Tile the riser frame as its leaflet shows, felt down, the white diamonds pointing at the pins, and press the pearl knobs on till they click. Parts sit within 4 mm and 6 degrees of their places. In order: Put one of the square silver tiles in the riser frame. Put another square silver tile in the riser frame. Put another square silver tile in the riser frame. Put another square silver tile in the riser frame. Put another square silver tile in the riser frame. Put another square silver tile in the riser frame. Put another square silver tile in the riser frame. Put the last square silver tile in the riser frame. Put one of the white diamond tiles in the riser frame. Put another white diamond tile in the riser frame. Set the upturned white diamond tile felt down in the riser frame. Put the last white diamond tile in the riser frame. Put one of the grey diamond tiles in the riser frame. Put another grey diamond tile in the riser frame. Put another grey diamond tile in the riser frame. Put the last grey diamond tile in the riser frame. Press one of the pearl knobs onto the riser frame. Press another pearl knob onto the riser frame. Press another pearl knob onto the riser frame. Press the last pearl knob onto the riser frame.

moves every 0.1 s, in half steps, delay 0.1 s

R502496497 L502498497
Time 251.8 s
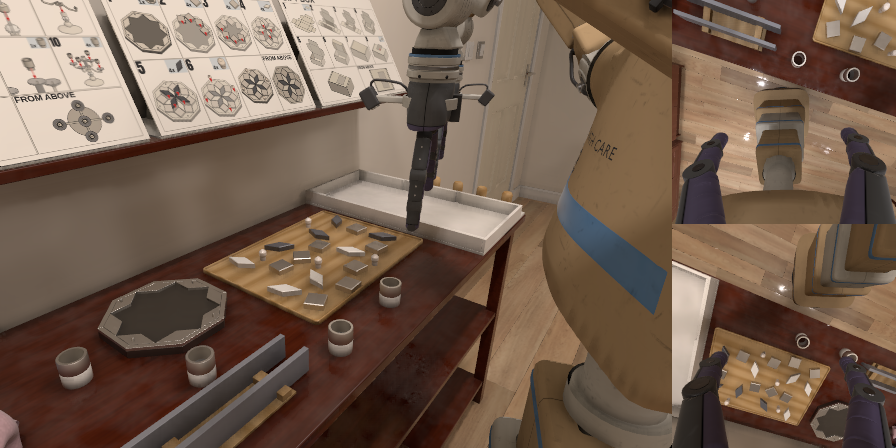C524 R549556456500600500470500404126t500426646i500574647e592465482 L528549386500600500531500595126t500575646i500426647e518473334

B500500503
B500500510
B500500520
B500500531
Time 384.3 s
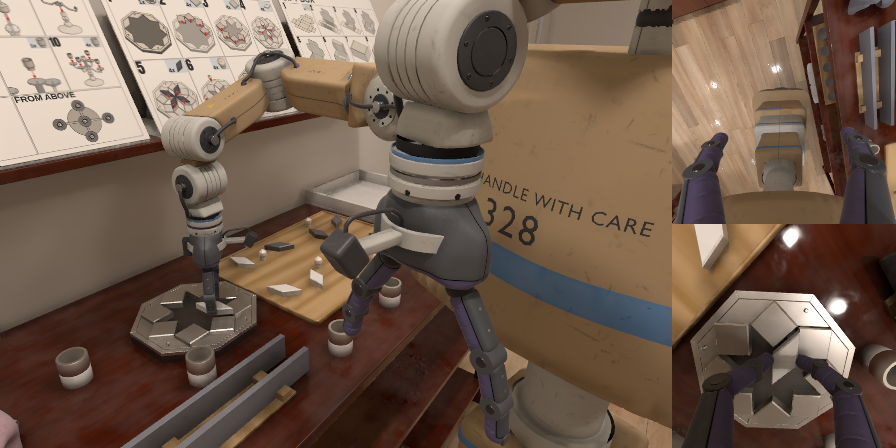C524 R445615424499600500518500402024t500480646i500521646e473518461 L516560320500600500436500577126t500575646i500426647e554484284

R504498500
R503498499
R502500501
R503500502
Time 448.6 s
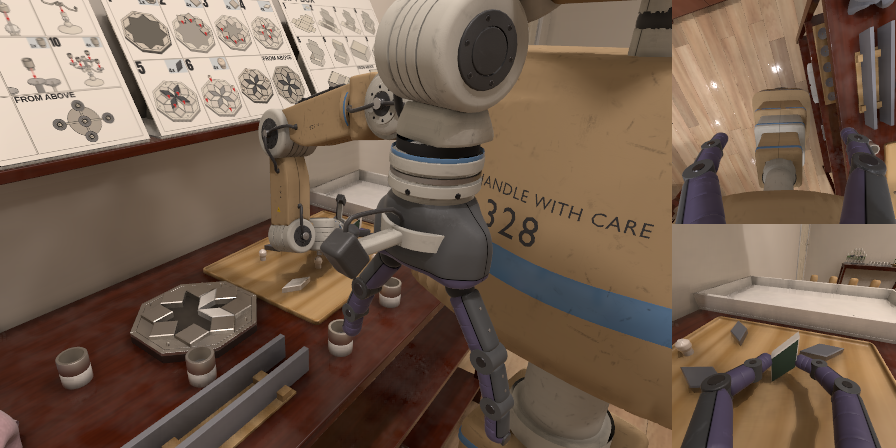C524 R513616513535535587593500463024t500479646i500520646e477543460 L516560320500600500436500577126t500575646i500426647e555484284

R495500481
R493500480e484506479
R495500481
R494500483497500501500
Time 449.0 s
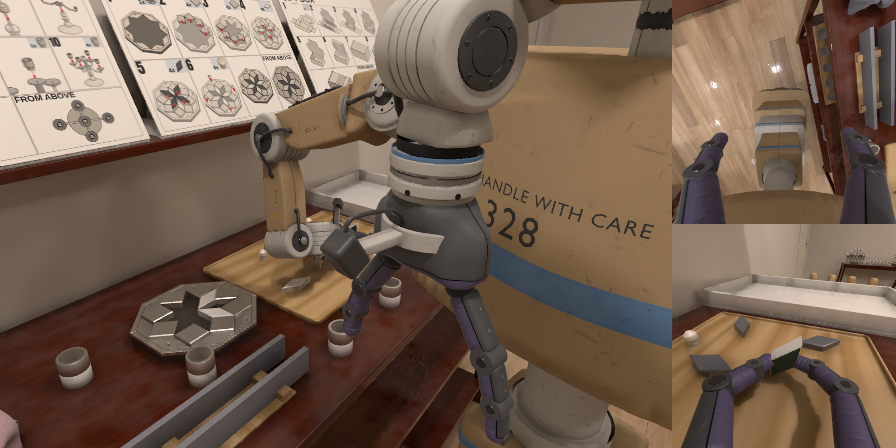C524 R511616509535535587593500463018t500481645i500516645e474544457 L516560320500600500436500577126t500575646i500426647e554484284

R498498487496500502500
R500498491496500502500
R501498494497500501500t500503500i500494499
R502498497t500502500i500496499
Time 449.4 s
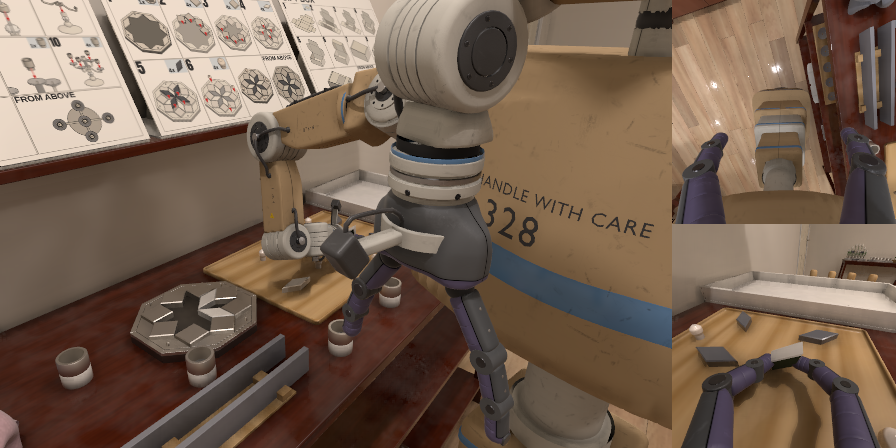C524 R510617506535537586593500463018t500481645i500516645e473543456 L516560320500600500436500577126t500575646i500426647e554484284

Rt500502500i500497499
hold
hold
R502500497i500497499e492502491
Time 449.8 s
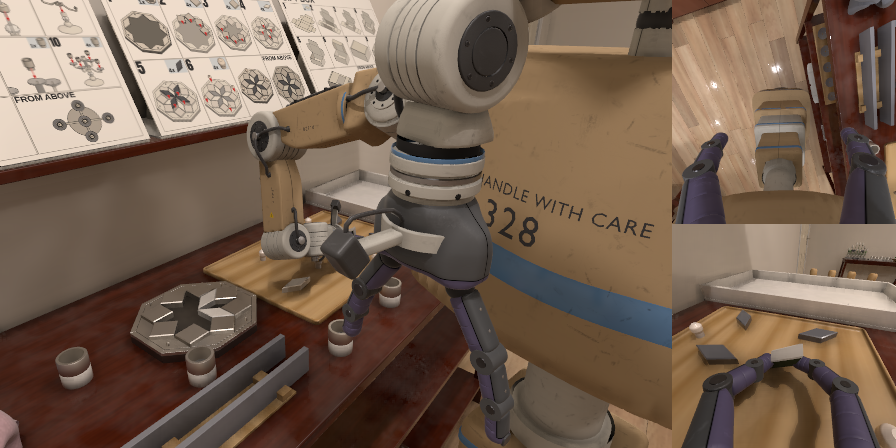C524 R510617506535538586593500463019t500481646i500517646e473543456 L516560320500600500436500577126t500575646i500426647e554484284

R499500490
R496502486497500501500
R498504487496500502500
R498506487494500503500
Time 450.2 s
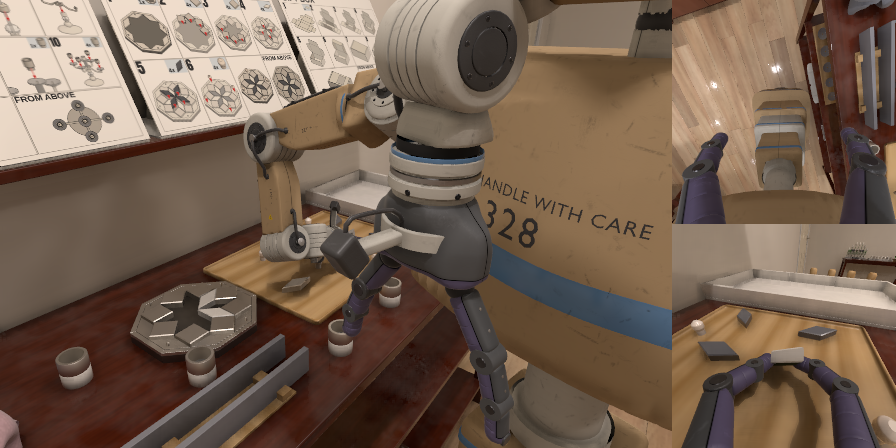C524 R509617504535538586593499463019t500481646i500517646e472543455 L516560320500600500436500577126t500575646i500426647e555484284

R496506486491500504500
R497506489489500503500
R499504493488500505500
R501504494488500505500
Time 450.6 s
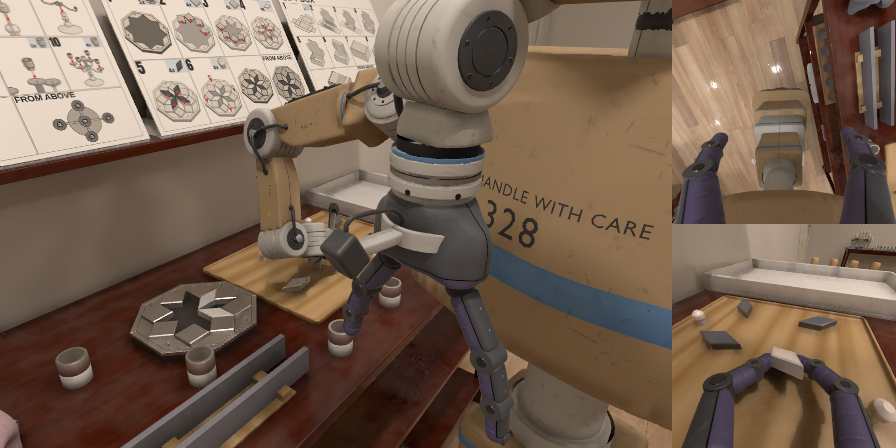C524 R508620502534544583593499463019t500481646i500517646e472541456 L516560320500600500436500577126t500575646i500426647e555484284

R500502496491500504500
hold
R501498498
R503498499499500502500
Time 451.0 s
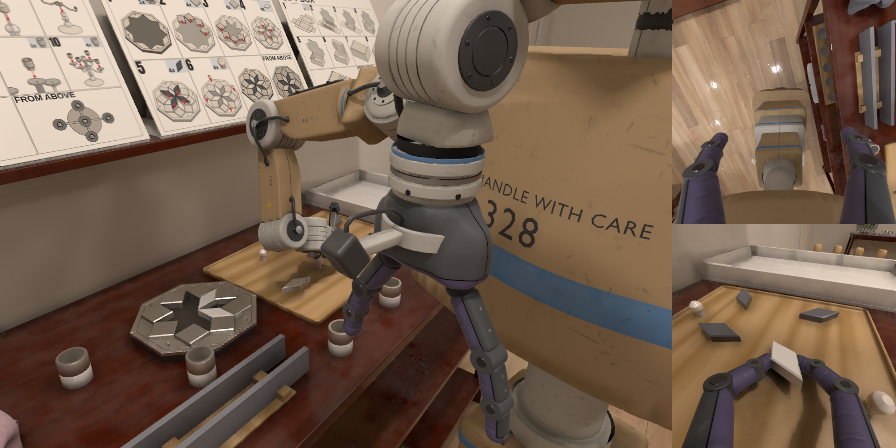C524 R508621501532550580593499463019t500481646i500517646e473538458 L516560320500600500436500577126t500575646i500426647e555484284

hold
hold
hold
Rt500501500i500498500
Rt500501500i500499500
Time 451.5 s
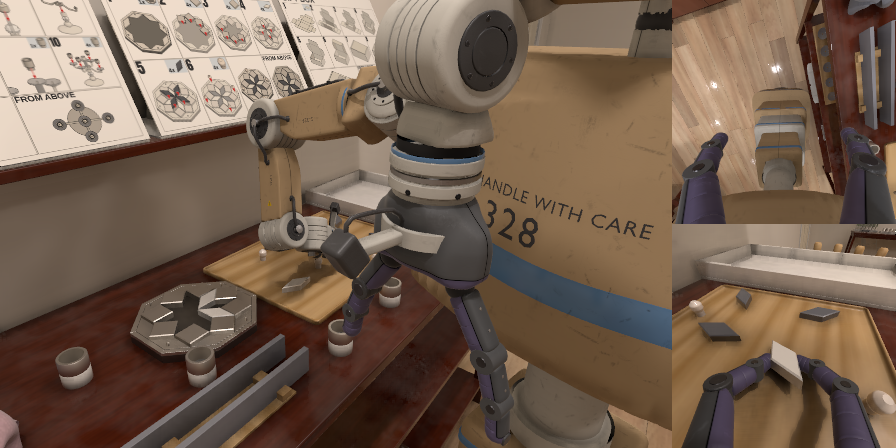C524 R508621501532551580593500463019t500481646i500517646e473538458 L516560320500600500436500577126t500575646i500426647e555484284

Rt500498500i500502500
Rt500496500i500504500
Rt500490500i500511500
Rt500491500i500511500
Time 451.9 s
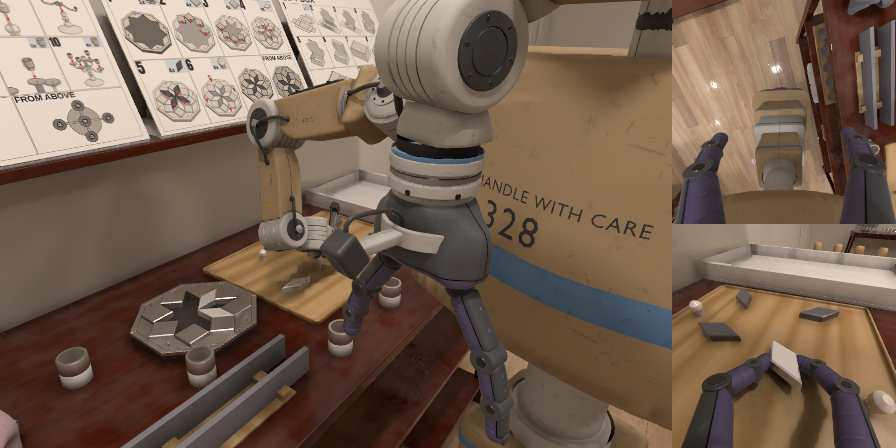C524 R508621501532551580593500463024t500479646i500519646e473538458 L516560320500600500436500577126t500575646i500426647e555484284

Ri500508500
Rt500498500i500503500
hold
hold
R502494501488500505500
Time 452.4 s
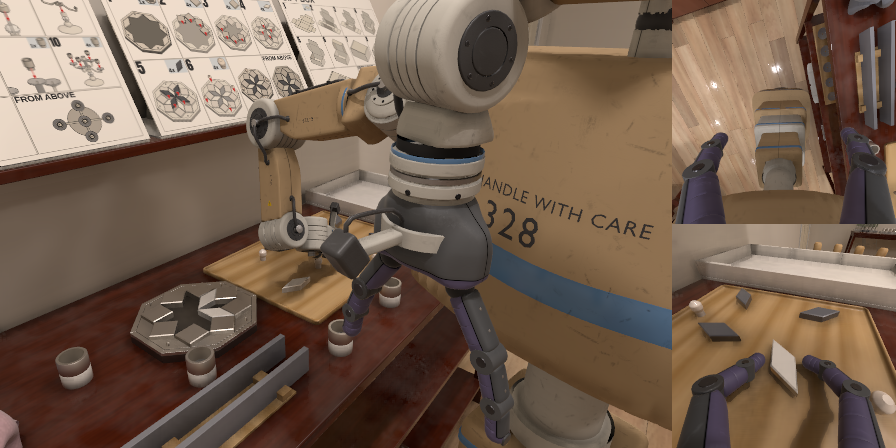C524 R508621501532551580593500463042t500470646i500529646e473538458 L516560320500600500436500577126t500575646i500426647e555484284

R503492502476500509500
R505490503467500513500
R505490503464500514500
R504490505462498515500e565396548
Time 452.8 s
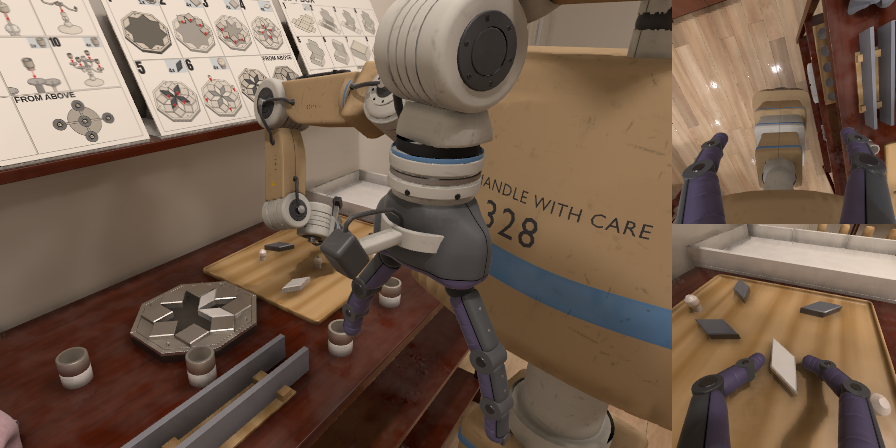C524 R508621501528565570593500463042t500470646i500529646e480522467 L516560320500600500436500577126t500575646i500426647e555484284

R504490505460498514500
R503492502459500516500
R502492504461500517500
R503494506461500517500
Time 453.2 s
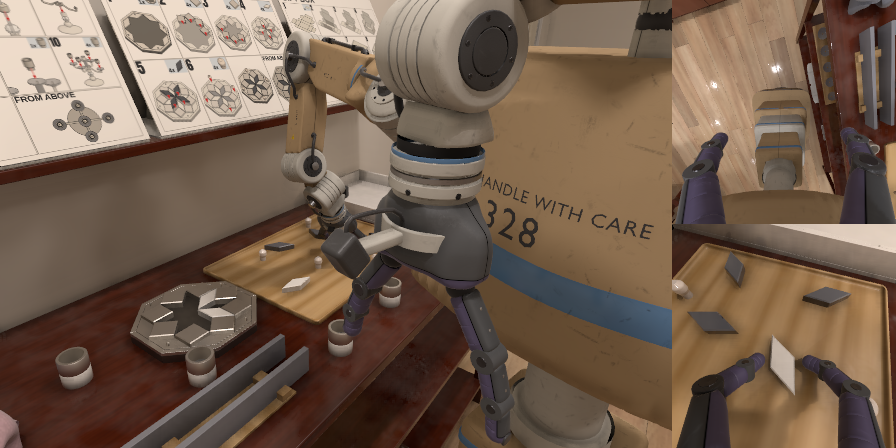C524 R508621501520584550593499464042t500470646i500529646e494504473 L516560320500600500436500577126t500575646i500426647e555484284

R503494506461498517500e568454513
R502496505459498516500
R504496505459498516500
R504498505462500515500
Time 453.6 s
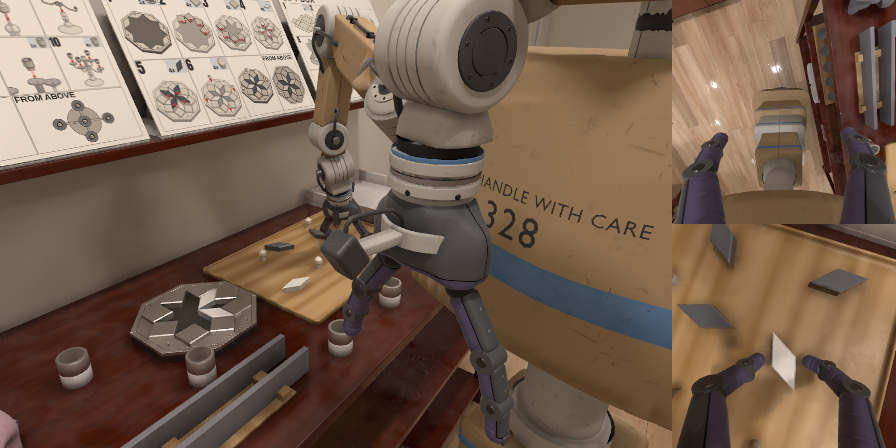C524 R508621502511595529593500464042t500470646i500529646e504498475 L516560320500600500436500577126t500575646i500426647e555484284

R504498505467500513500
R504498505473500510500
R502498504479498509500
R503500499485500505500
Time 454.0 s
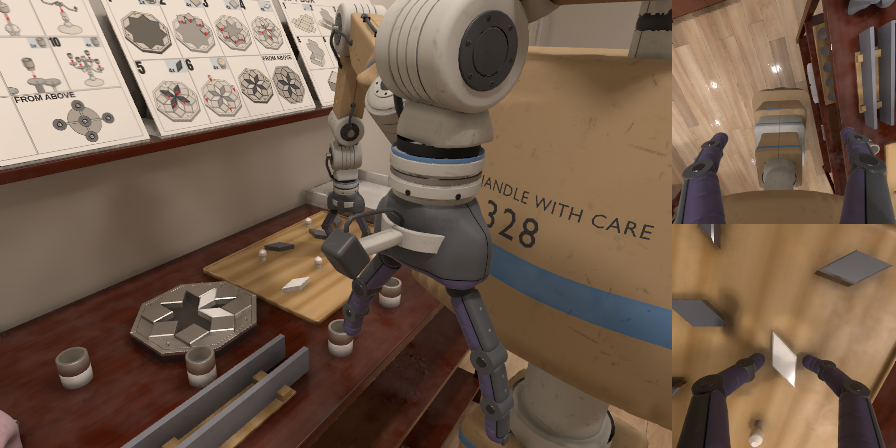C524 R508622502502600506594500465042t500470646i500529646e512497477 L516560320500600500436500577126t500575646i500426647e555484284

R503498499495500502500
hold
hold
hold
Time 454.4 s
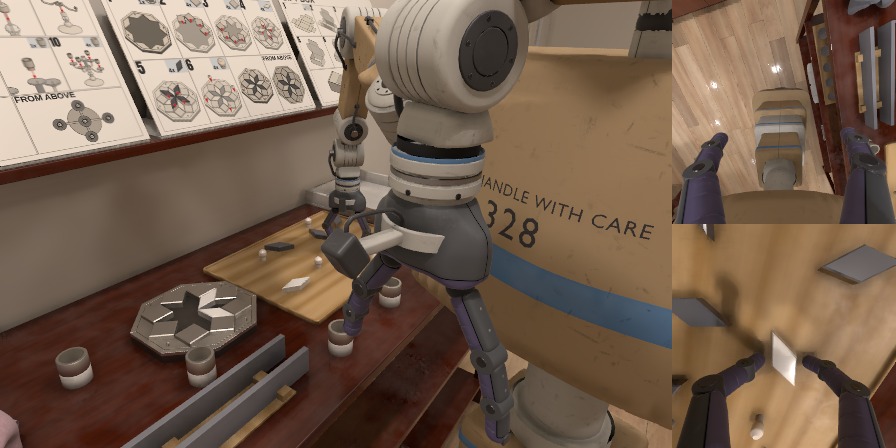C524 R508622502500600500594500465042t500470646i500529646e513498478 L516560320500600500436500577126t500575646i500426647e555484284

Rt500505500i500496500
hold
Rt500505500i500496500
Rt500505500i500496500
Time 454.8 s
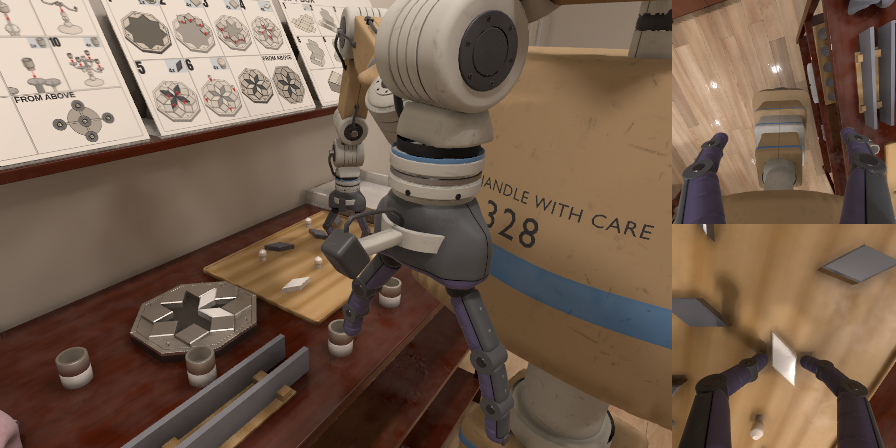C524 R508622502500600500594500465034t500475646i500525646e513498478 L516560320500600500436500577126t500575646i500426647e555484284

Rt500505500i500496500
Rt500505500i500496500
Rt500505500i500496500
Rt500501500i500499500
Rt500504498i500494498
